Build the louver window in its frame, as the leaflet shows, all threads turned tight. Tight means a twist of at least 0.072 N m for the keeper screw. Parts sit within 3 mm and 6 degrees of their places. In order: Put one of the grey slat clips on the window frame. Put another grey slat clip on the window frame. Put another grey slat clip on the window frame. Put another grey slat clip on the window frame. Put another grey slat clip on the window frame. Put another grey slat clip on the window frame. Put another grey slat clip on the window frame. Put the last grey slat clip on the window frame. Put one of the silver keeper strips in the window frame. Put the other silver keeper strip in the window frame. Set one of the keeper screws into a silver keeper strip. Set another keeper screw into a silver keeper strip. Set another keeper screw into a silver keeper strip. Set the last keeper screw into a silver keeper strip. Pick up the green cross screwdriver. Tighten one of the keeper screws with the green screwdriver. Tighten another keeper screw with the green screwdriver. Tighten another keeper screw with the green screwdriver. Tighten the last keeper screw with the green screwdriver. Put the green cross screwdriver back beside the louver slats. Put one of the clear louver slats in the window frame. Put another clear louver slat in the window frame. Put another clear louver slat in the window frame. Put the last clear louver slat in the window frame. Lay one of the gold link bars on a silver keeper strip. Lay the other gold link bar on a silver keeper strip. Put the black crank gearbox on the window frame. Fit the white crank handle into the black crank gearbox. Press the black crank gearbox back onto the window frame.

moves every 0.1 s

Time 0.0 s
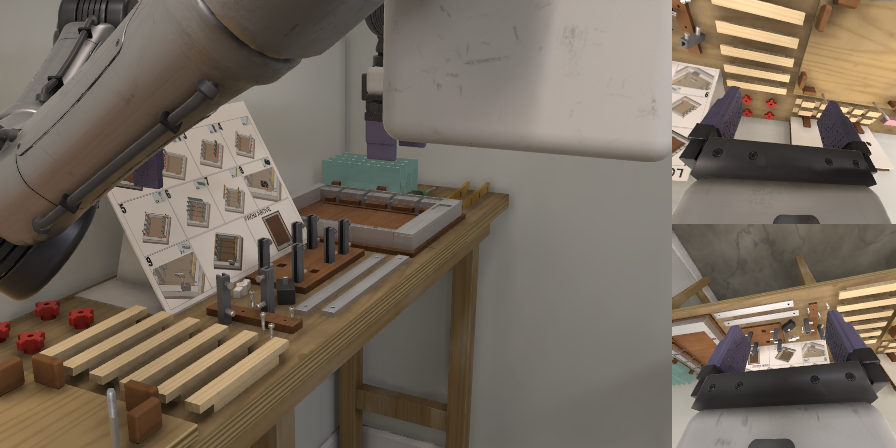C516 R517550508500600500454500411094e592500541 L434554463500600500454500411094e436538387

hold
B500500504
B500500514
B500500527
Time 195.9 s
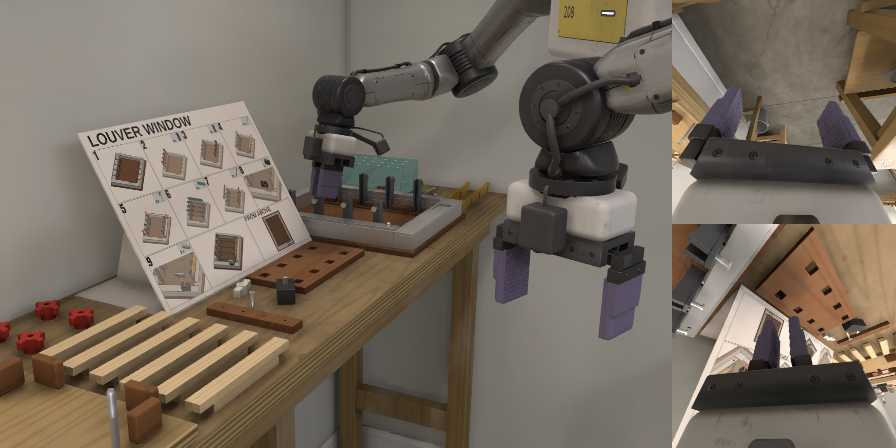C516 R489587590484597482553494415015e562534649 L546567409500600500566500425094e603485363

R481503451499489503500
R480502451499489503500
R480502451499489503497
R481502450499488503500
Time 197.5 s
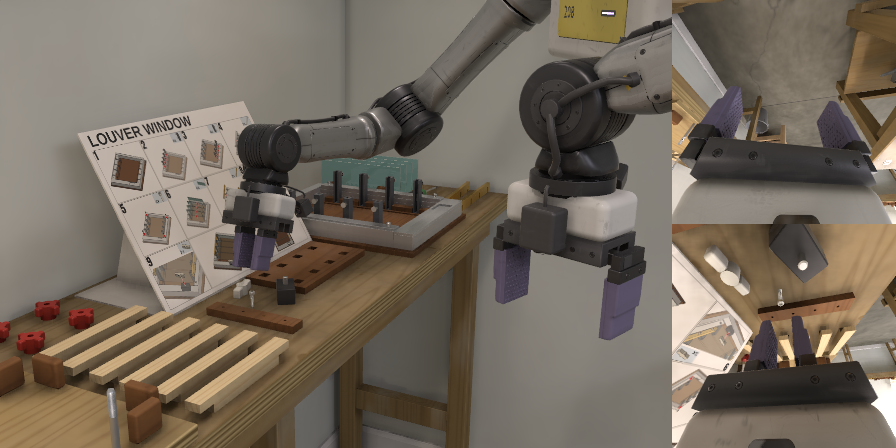C516 R464598525485594470588499453021e528553598 L546567409500600500566500425094e603485363

R500519500
R501516500500500500507
R500512500500500500515
R499508500
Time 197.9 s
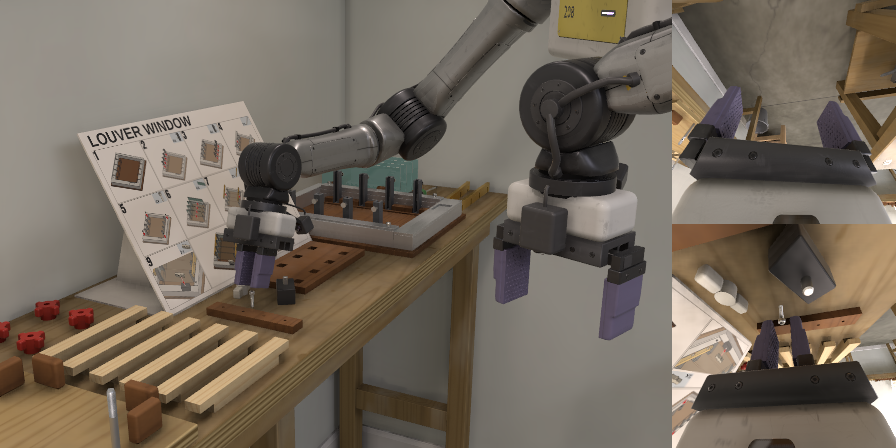C516 R464606525485594470588499453018e529555596 L546567409500600500566500425094e603485363

hold
R500501501
R500500501500500500496
R500500501500500500496
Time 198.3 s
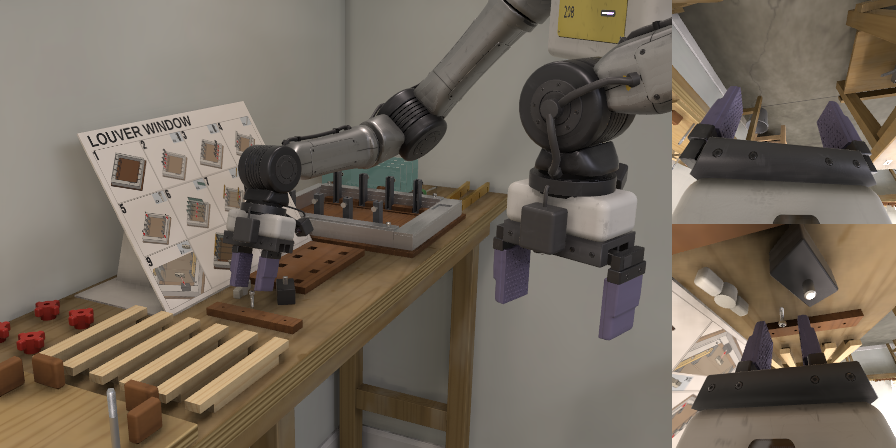C516 R464606525485594470588499453034e530555596 L546567409500600500566500425094e603485363

hold
hold
R500500500500500500496
R500500500500500500496
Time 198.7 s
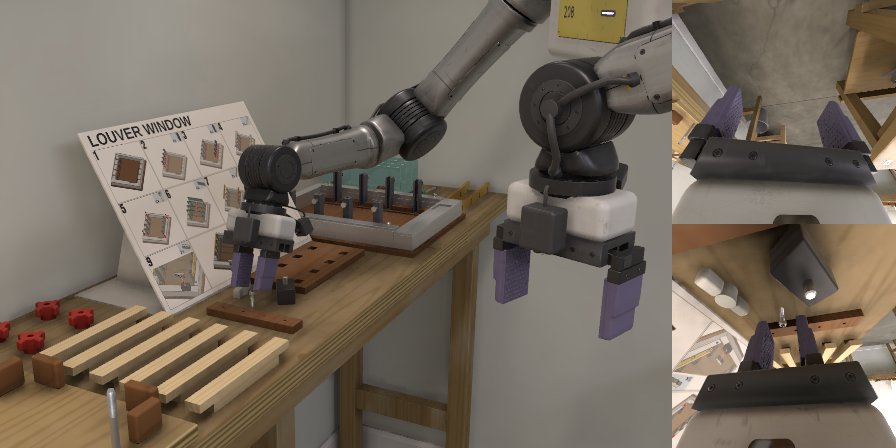C516 R464606525485594470588499453030e530555596 L546567409500600500566500425094e603485363

R500500500500500500496
R500500500500500500496
hold
hold
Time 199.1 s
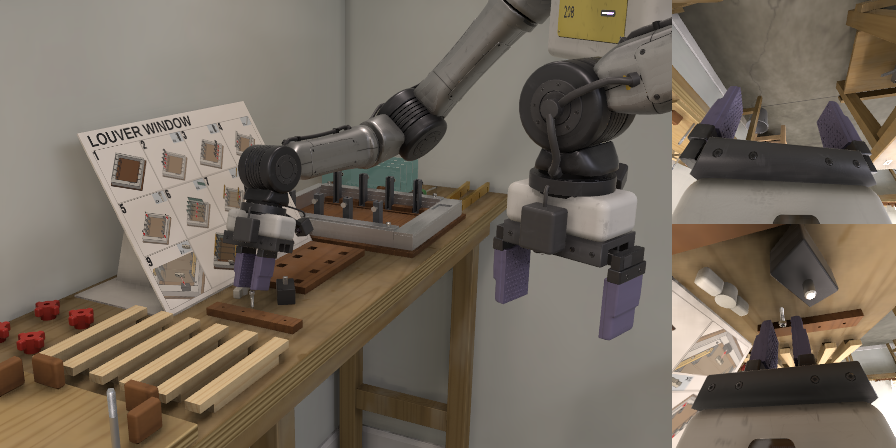C516 R464606525485594470588499453023e530555596 L546567409500600500566500425094e603485363

R500502500
R500504500500500500497
R500506500
R500506500
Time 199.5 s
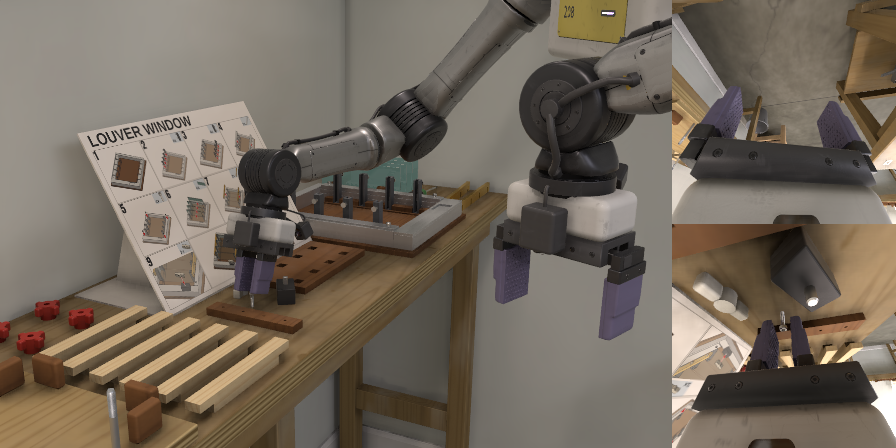C516 R464608525485594470588499453019e530555595 L546567409500600500566500425094e603485363

R500506500
R500504500
R500502500
hold
R500501500500500500496
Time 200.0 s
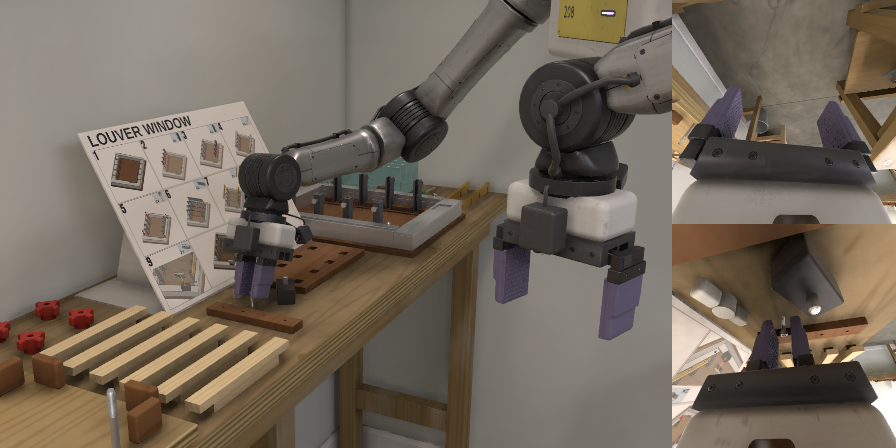C516 R464609525485594470588499453019e530555595 L546567409500600500566500425094e603485363

hold
R500500500
hold
R500499500500500500496
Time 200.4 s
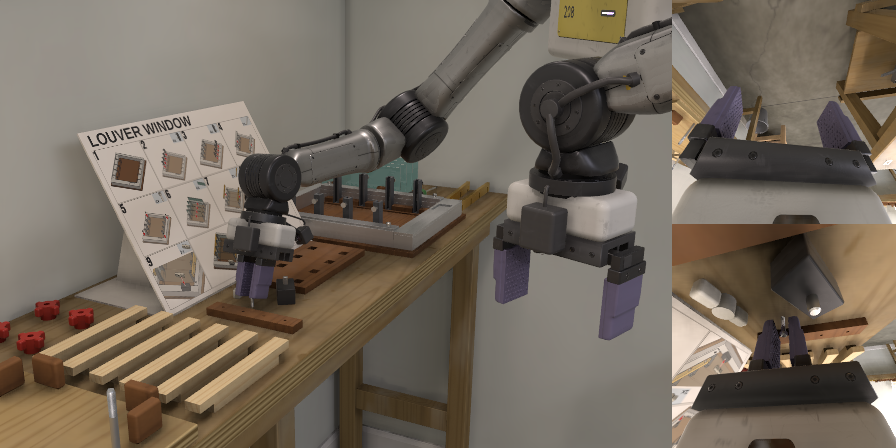C516 R464609525485594470588499453015e530556595 L546567409500600500566500425094e603485363

hold
R500500500500500500497
hold
hold
hold
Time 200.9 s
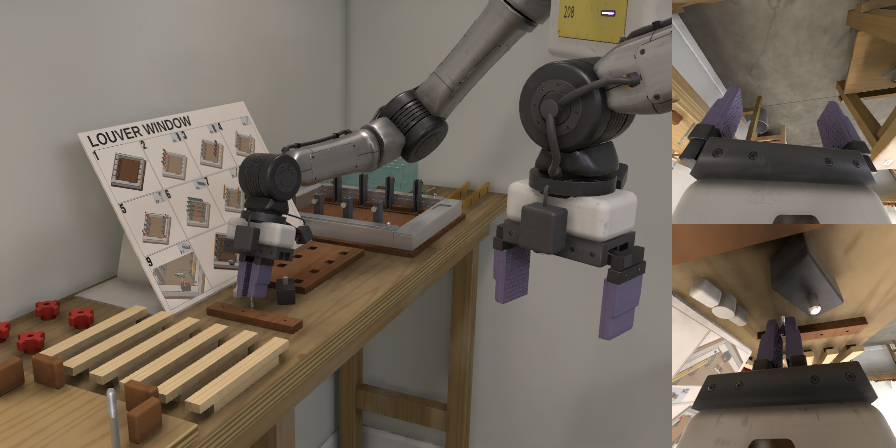C516 R464609525485594470588499453008e530555595 L546567409500600500566500425094e603485363

R500494500
R500485499
R499474500
R500465501
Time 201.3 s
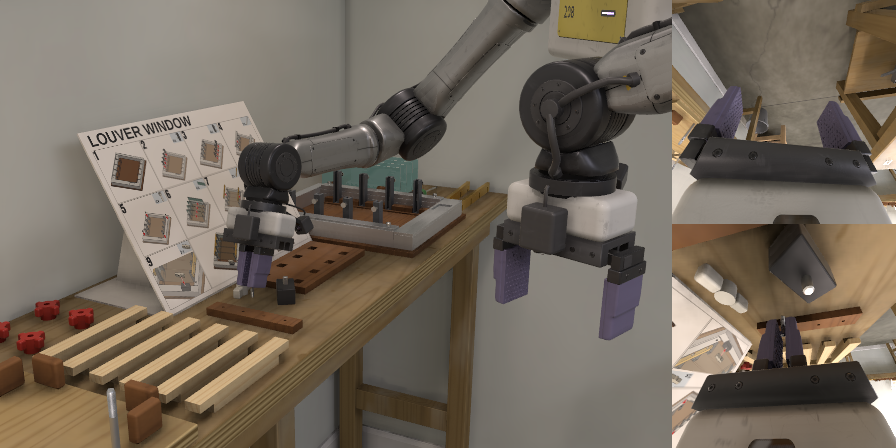C516 R464603525485594470588499453008e529554596 L546567409500600500566500425094e603485363

R501457504
R503455510
R508468524
R513485538
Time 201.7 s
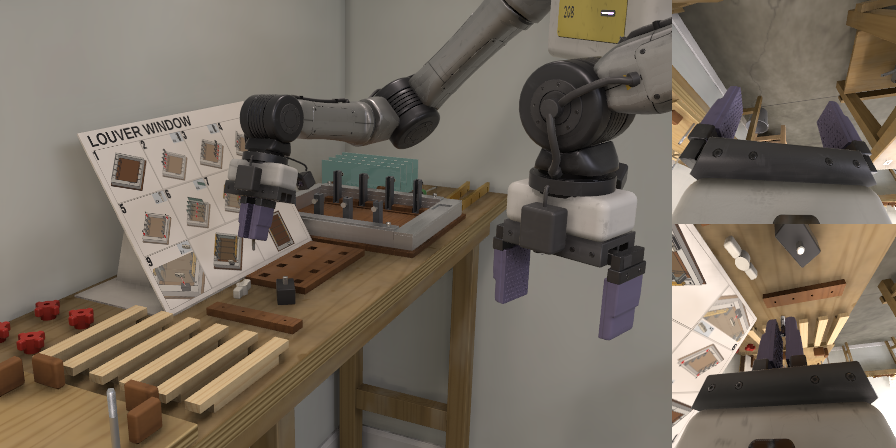C516 R465586530484594470588500453008e528550604 L546567409500600500566500425094e603485363

R517497547
R517500549
R517500548
R518499547
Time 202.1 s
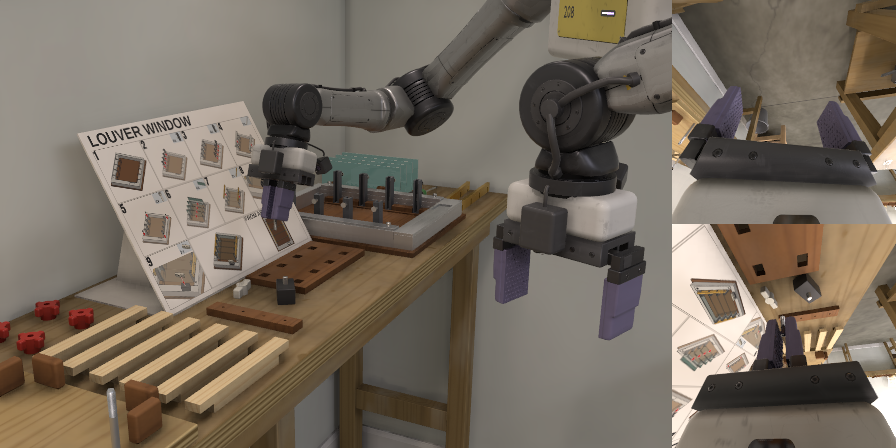C516 R471585548484594470588500453008e537547622 L546567409500600500566500425094e603485363

R518498547
R517499548
R517499549
R517499549
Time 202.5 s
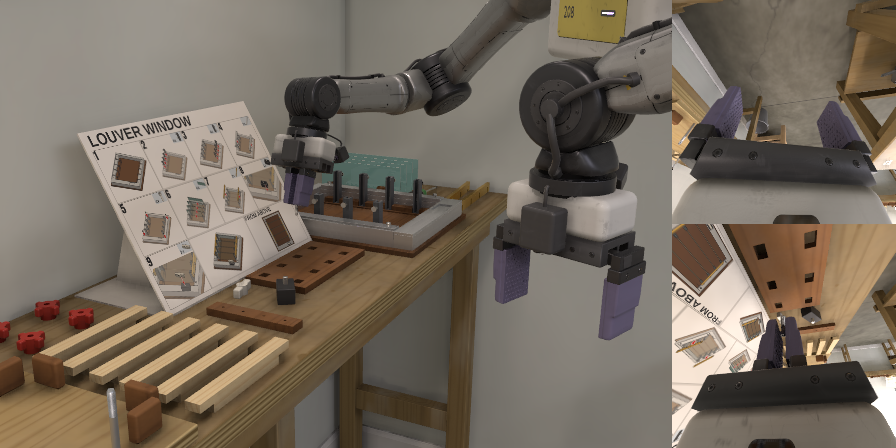C516 R479585568485594470588499453008e549540639 L546567409500600500566500425094e603485363

R517498548
R516498548
R514498549
R510499549
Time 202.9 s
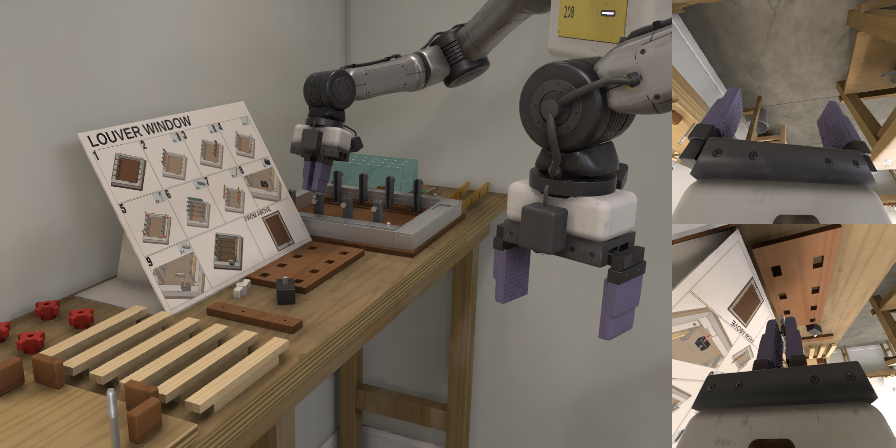C516 R487584592485594470588499453008e560527652 L546567409500600500566500425094e603485363

R504499548
R499499547
R497500545
R495500542
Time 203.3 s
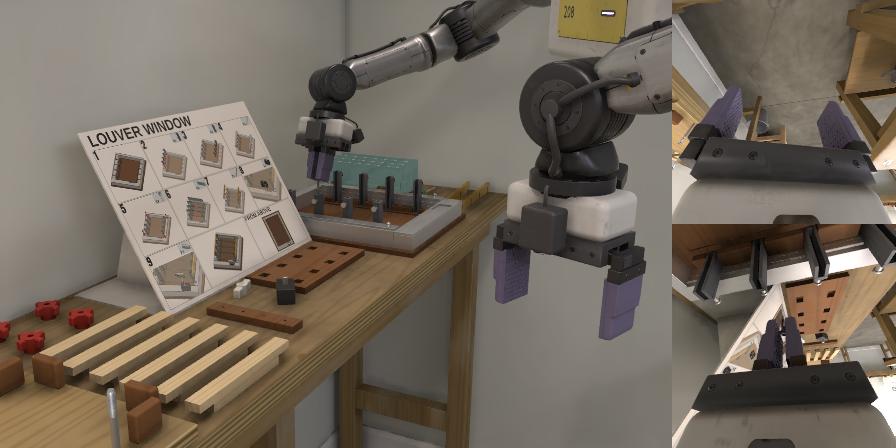C516 R487583612485594470588499453008e565516659 L546567409500600500566500425094e603485363

R490502536
R482503530
R475503519
R471502509
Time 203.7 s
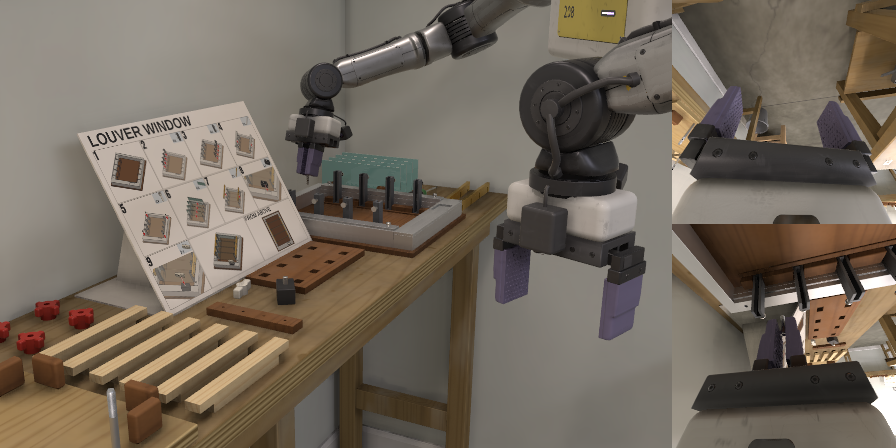C516 R480584625485594469588499453008e563517658 L546567409500600500566500425094e603485363

R470502503
R471503502
R474504501
R477506501
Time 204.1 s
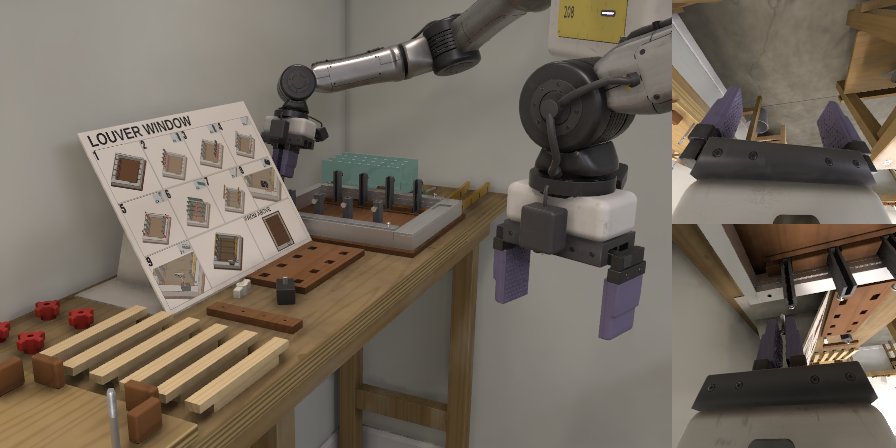C516 R469585626485594469588499453008e554525652 L546567409500600500566500425094e603485363

R484511500
R492515500
R498517500
R500515500
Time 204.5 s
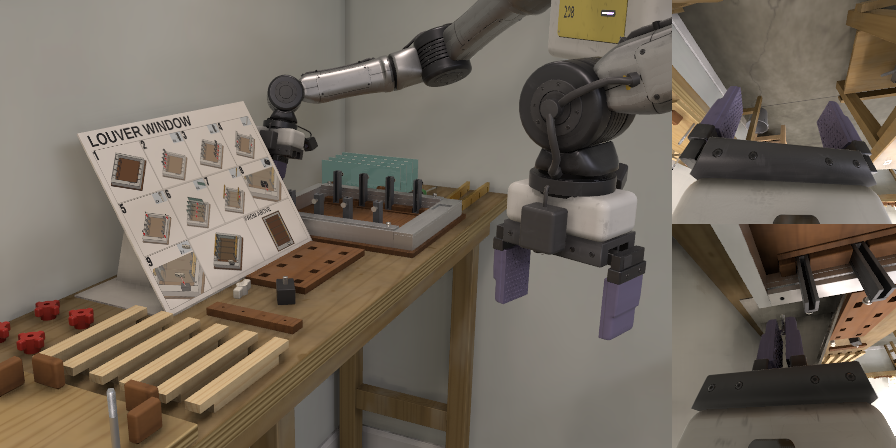C516 R463591626485594470588499453008e550529647 L546567409500600500566500425094e603485363

R500512499
R500510500
R500508500
R501506500
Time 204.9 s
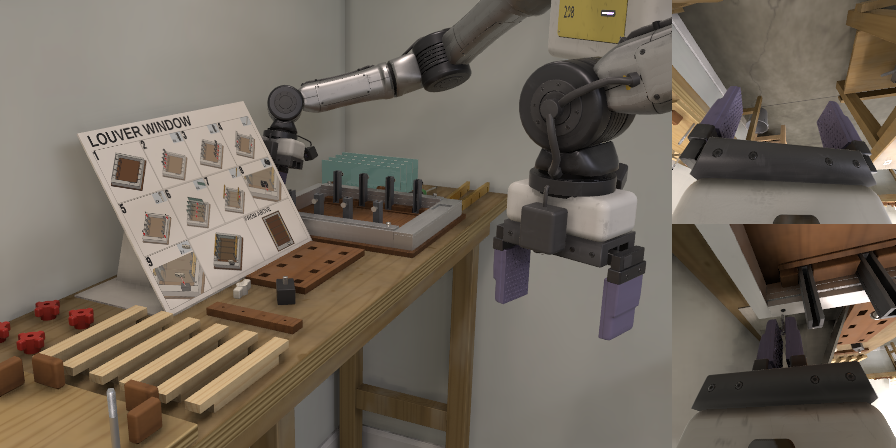C516 R463596626485594470588499453008e549531646 L546567409500600500566500425094e603485363

hold
hold
hold
R499500500
R499501499
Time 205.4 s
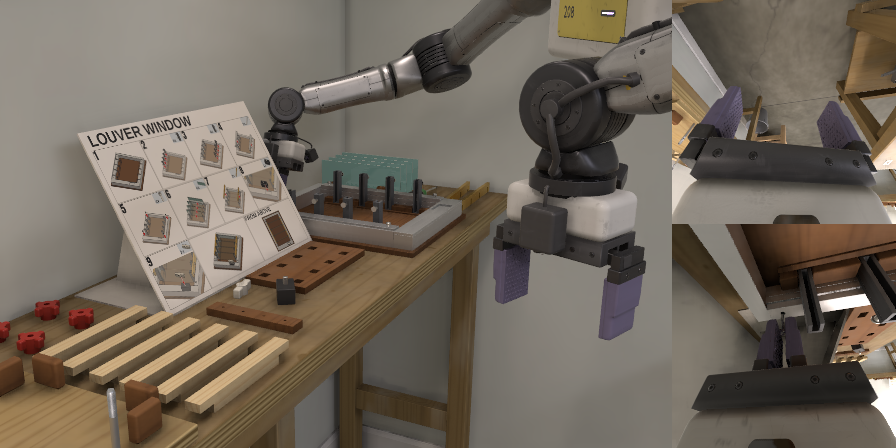C516 R463597626485594470588499453008e549531645 L546567409500600500566500425094e603485363

hold
R500501499
hold
R500502500
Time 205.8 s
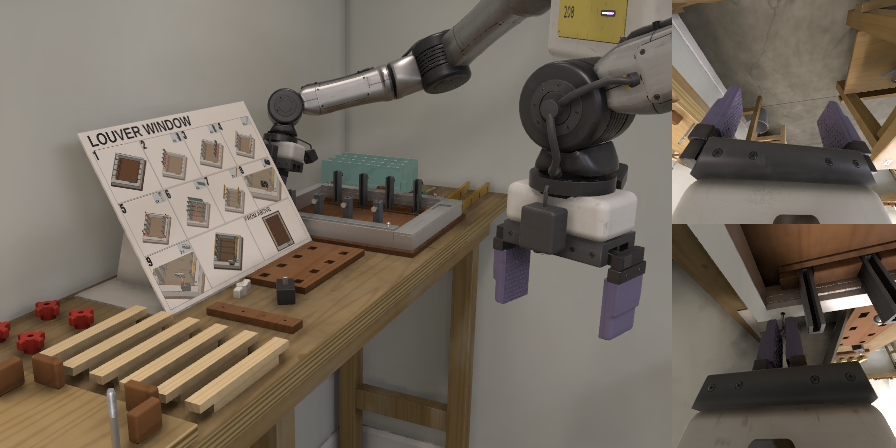C516 R463597625485594470588499453008e549532645 L546567409500600500566500425094e603485363

R500502500
R500502499
hold
R500502500
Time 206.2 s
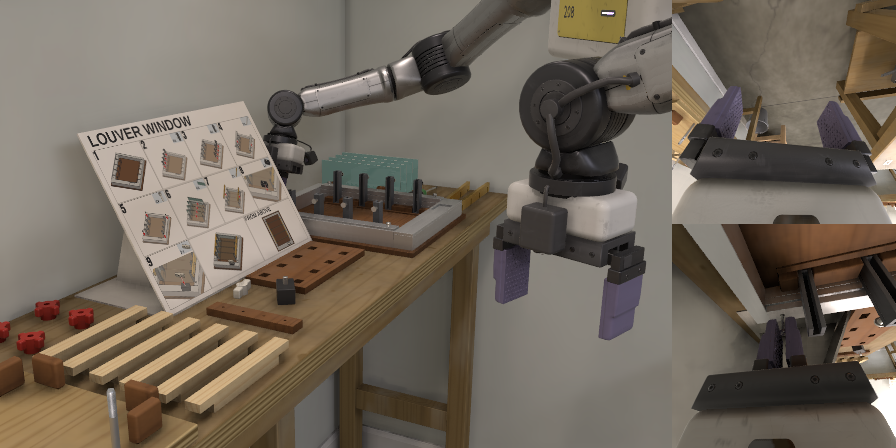C516 R463598625485594470588499453008e549532645 L546567409500600500566500425094e603485363

hold
R500502500
hold
R500501500
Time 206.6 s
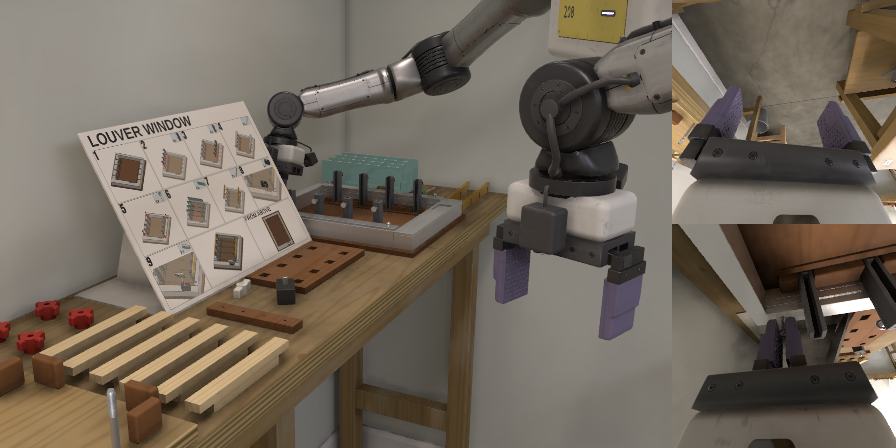C516 R463599625485594470588499453008e549532644 L546567409500600500566500425094e603485363

R500501500
R500502500
R500502500
R500502501
